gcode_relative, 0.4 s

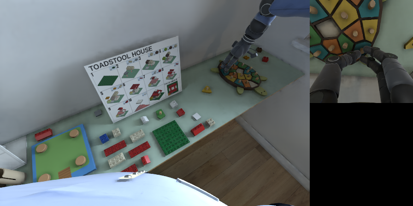R 870 -269 52, 0 15 -99, -78 62 9, 0, tips 0 -12 176, 15 14 178, -15 6 176. Base. Camera 128 10 614, 56 13 -82, 22 -97 -1

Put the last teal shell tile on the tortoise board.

G91 G1 X-0.1 Y-0.7 Z-3.4
M100 (thumb) 0.0 -1.0 0.6
M100 (index) 0.0 -1.0 -0.1
